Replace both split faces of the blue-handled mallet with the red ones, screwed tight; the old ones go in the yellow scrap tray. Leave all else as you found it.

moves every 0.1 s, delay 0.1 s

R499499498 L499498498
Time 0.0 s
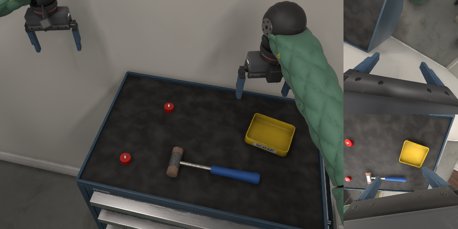C551 R557654391499600499600501507110e587648279 L414656440500600501400500492110e303635387

hold
R499498498 L499499499
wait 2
R498498499 B500500499
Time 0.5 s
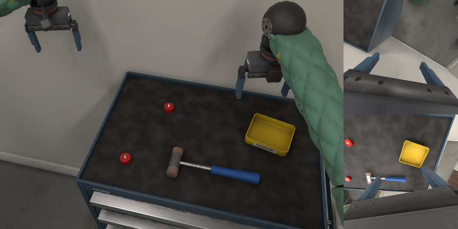C551 R557654391499600499600501507110e587649280 L414656440500600501400500492110e303635387

hold
R498499499 B500500498
R498499499
R498499500e498514513 B500500499
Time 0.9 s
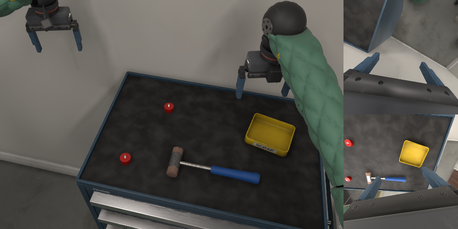C551 R558654391499600499600501506110e587650280 L415656440500600501400500493110e304635387

R497498500500499500500 B500500499
R497498500e498516515 B500500498
R497499500e498517515 B500500497
R498499500e498516514
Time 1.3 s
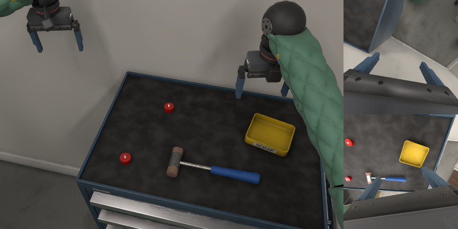C551 R557654391499600499600501507110e587652281 L415656440500600501400500493110e305635388

R497499501e498514514 B500500498
R496498501e498513514 B500500497
R495498502500499500500e499500509 Le508502501 B500500497
R496498501 B500500497
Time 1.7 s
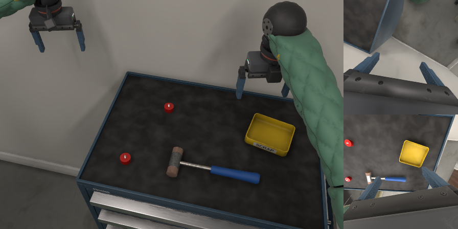C551 R558655391499600499600501506110e587653281 L417656439500600501400500494110e306635389

R495498502 B500500497
R495498503501499500500 B500500497
R495499503e498507513 B500500497
R496498503500499500500e498507513 B500500496
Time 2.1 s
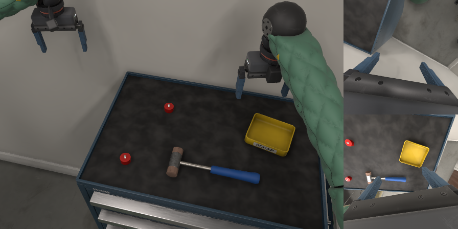C551 R557654391499600500600501507110e588653282 L419656439500600501400500495110e307635389

R495498503e498508515 B500500496
R495498503500499500500e498507514 B500500496
R494499503e498507514 B500500496
R494498503500499500500e498506514 B500500496
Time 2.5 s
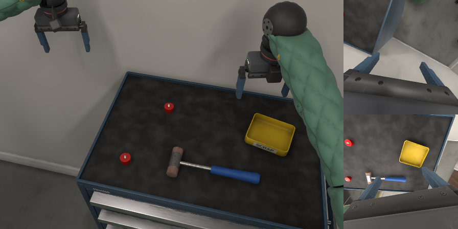C551 R558654391499600499600501507110e588654282 L421656439500600501400500496110e309635390

R494498503e498506514 B500500496
R494497504500499500500e498496509 Le508504501 B500500495
R494498504 B500500495
R494497504 B500500495
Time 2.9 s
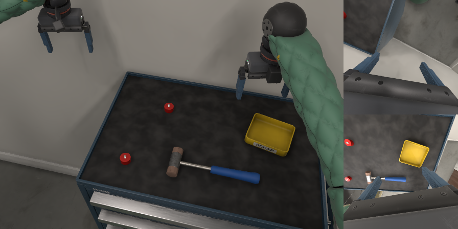C551 R558655391499600499600501507110e588654282 L424656439500600501400500497110e311635391

R493497505501499500500 B500500495
R493498505500498500500 B500500495
R493498505 B500500495
R492498505500499500500e498501513 B500500494
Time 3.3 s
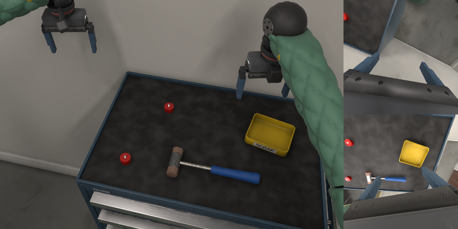C551 R557654391499600499600502507110e588653282 L426656438500600501400500499110e313635392

R493498505 B500500494
R493498505501499499500 B500500495
R492499505 B500500495
R492498505500498500500e497501514 Le508502501 B500500494
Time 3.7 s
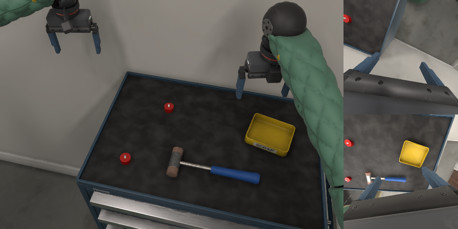C551 R557655391499600500600501507110e588653282 L429656438500600501400500500110e315635394

R493498506 B500500494
R493497506 B500500494
R492498506500499500500 B500500493
R492498505 B500500493
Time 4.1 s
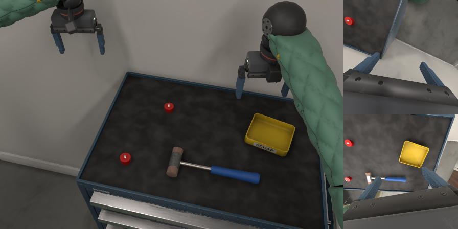C551 R558654391499600499600501507110e588653282 L433656437500600501400500502110e318634395

R492498506500498500500 B500500493
R491498506 B500500494
R491498507e496499514 B500500493
R491498506500499500500 B500500493
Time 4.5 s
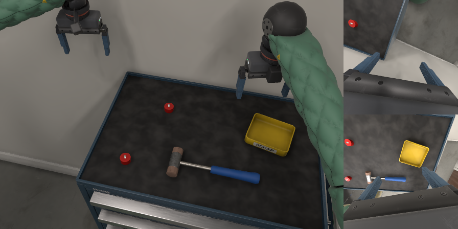C551 R557654391499600499600501507110e588653282 L436656436500600501400500504110e321634396

R492498506501498500500 B500500493
R491499506 B500500493
R491498507500499500500 B500500493
R491498507500499500500 B500500493
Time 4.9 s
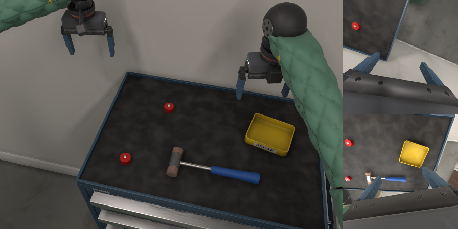C551 R557654391499600499600501507110e588653282 L440656435500600501400500506110e324634398

R491498507500498500500 B500500493
R491497507 B500500493
R491497507500498500500 B500500493
R491498507e497499514 Le509503501 B500500493
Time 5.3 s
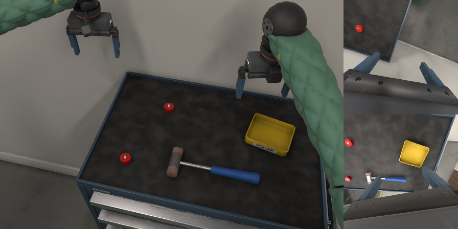C551 R557654391499600499600502507110e588653282 L444656434500600501400500508110e327634399

R491498507500499499500 B500500493
R491498507500499499500 B500500493
R491498507500498500500 B500500492
R491498507 B500500492
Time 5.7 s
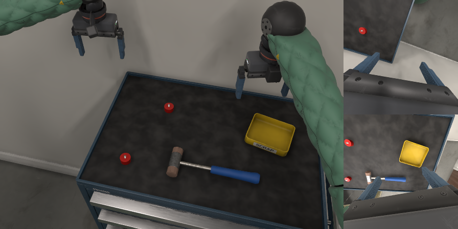C551 R557654391499600499600501507110e588653282 L448656433500600501401500510110e330634401

R491498507501498500500 B500500492
R491498507 B500500493
R490498507500499500500 B500500493
R490498508500499500500 B500500492
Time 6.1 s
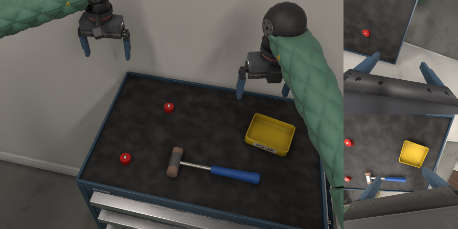C551 R557654391499600499600501507110e588653282 L452656432500600501401500512110e334634402

R490498508500498500500 B500500492
R491498507500498500500 B500500493
R490498507500498500500 B500500493
R490498507 B500500492
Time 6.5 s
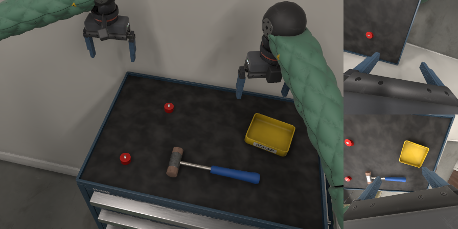C551 R557654391499600499600501507110e588653282 L456656431500600501401500514110e337634403

R491498507500499500500 B500500492
R491498507500498500500 B500500492
R490498508 B500500492
R490498508500499500500e496499514 B500500493
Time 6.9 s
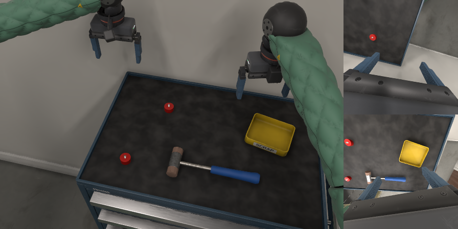C551 R558654391499600499600501507110e588653282 L461656429500600501401500517110e341634404

R491498507500499500500 Le508506501 B500500493
R491498507500498500500 B500500493
R491499507 B500500492
R491498508501498500500 B500500492
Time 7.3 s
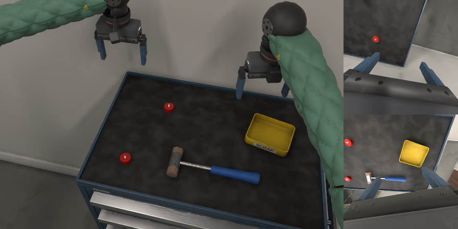C551 R557655391499600499600501507110e588653282 L464656428500600501402500519110e344635406

R491498507 B500500493
R490498507500499500500 B500500493
R490497507500499500500 B500500493
R491497507500498500500 B500500492
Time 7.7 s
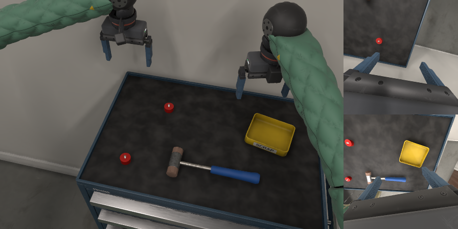C551 R557654391499600499600502507110e587653282 L468656426500600501402500521110e348635407

R491498507 B500500493
R491498507500499499500 B500500493
R491498507500499499500 B500500493
R491498506500498500500 B500500493
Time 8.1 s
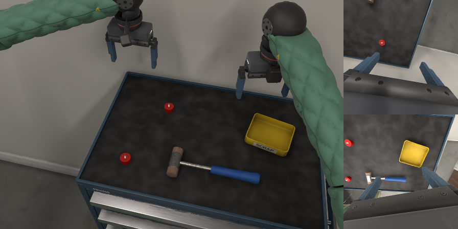C551 R558654391499600499600501507110e587653282 L472656425500600501403500523110e351635408

R491498506 B500500493
R492498507500499500500 B500500493
R492498507500499500500 B500500493
R491498507500498500500 B500500494
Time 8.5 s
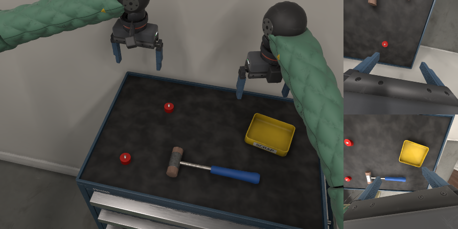C551 R558654391499600499600501507110e587653282 L476656423500600501403500525110e355635408

R491498506 B500500494
R491498506501499500500 L498498499 B500500494
R492498506501499500500 B500500493
R492498506 B500500493
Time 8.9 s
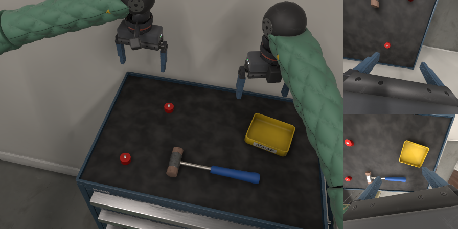C551 R558654391499600500600501507110e587653281 L479656422500600501404500526110e357635409

R492498505500498500500 B500500494
R492498506 B500500494
R492498506 B500500494
R493498505500499500500 B500500494
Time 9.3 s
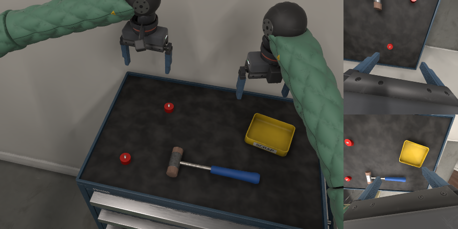C551 R558654391499600499600501507110e586653281 L482656420500600501404500528110e360635410

R493498505 B500500495
R493498505500499500500 B500500495
R492498505500499500500 B500500495
R493498505 B500500495
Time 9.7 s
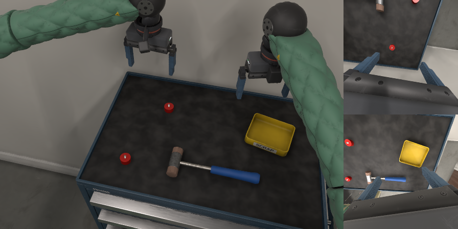C551 R558654391499600499600502507110e586653281 L485656419500600501404500530110e363635410

R493498505500499499500 B500500495
R493498505 B500500495
R493498504500499500500e497499510 Le508504499 B500500495
R494498504500499500500 B500500495
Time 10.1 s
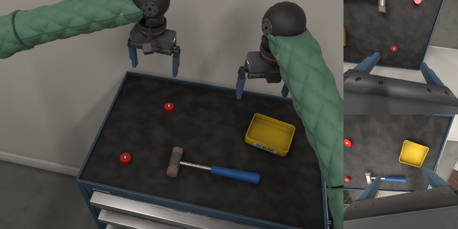C551 R558655391499600499600501507110e586652281 L487656417500600501405500531110e365635410

R494497504 B500500495
R493498504500499500500 B500500496
R494498504 B500500496
R494498504501499500500 B500500496
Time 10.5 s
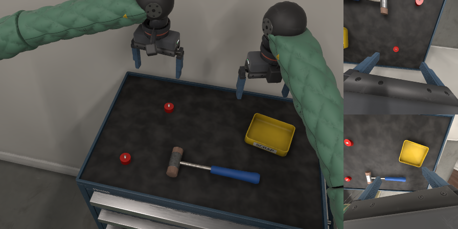C551 R558654391499600499600501506110e585652281 L489656416500600501405500532110e367635411

R494498503501499500500 B500500496
R495498503500499500500 B500500497
R495498503 B500500497
R494498503500499500500 B500500496
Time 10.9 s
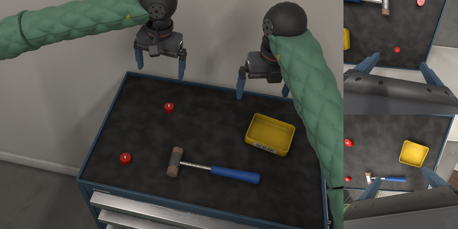C551 R558654391499600499600501507110e585652281 L491656415500600501406500533110e369635411

R495498503 B500500496
R496498502 B500500497
R496498502 B500500498
R495498502500499500500 B500500497
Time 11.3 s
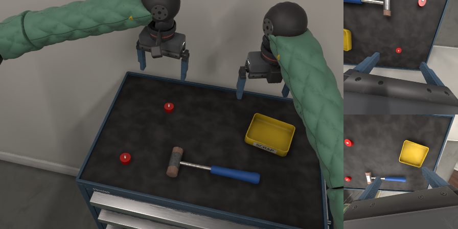C551 R558654391499600499600501506110e585652280 L493656414500600501406500534110e371635411

R495498502
R496498502 B500500498
B500500498
R497498501 B500500498
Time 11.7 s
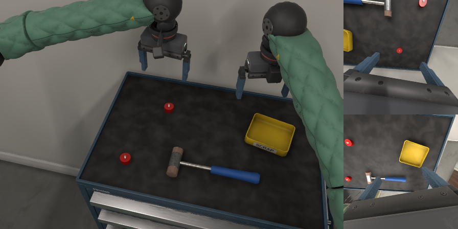C551 R558654391499600499600501507110e585652280 L494656414500600501406500535110e372635411

R497498501 B500500498
R496498501
R497498501500499500500 B500500499
R497498501 B500500499
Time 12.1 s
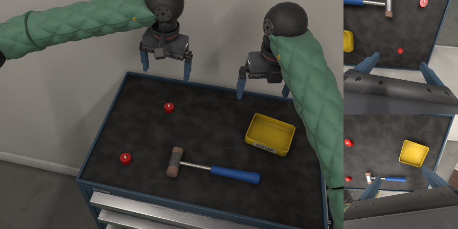C551 R558654391499600499600502507110e585652280 L494656413500600501406500535110e373635411

R497498501
B500500499
hold
R498498499
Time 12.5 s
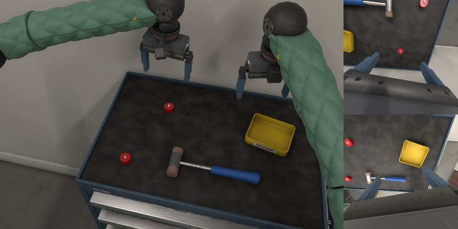C551 R558654391498600499600502507110e585652280 L495656413500600501406500535110e373635411

hold
hold
R498498500
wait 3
L499499497500498500496e506500499
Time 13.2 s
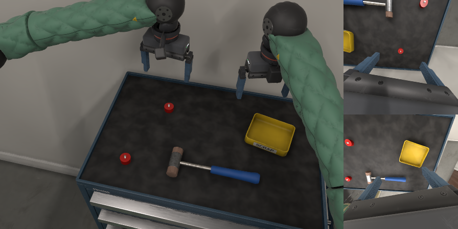C551 R558654391498600499600502507110e585652280 L495656413500600501406500535110e373635411

L500500496500496500493e505494498
L501502494500494500500e505492497
L502503492500492500497e505492497
L503504489500490500500e506488496
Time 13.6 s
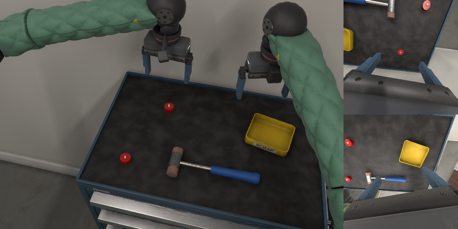C551 R558655391498600499600502507110e585652280 L496657411500600501404500528100e373631411

L504505487500488499496e505484496
L504507485500486499500
L504506484500484500497
L505508483500484500500
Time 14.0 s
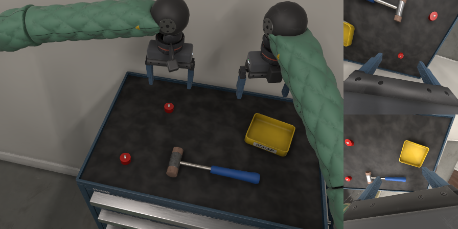C551 R558654391498600499600502507110e585652280 L498660405500600501400500508093e373625410

L505508482500484500496
L504507482500483500500
L504507482500483500496
L505507482500483499500
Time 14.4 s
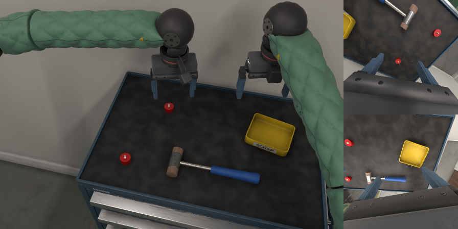C551 R558654391498600499600502507110e585652280 L500664398499600501401500484085e376626409

L506508482500483499497
L506508483500483500500
L506509483500483500496e514502497
L506509483500484500500
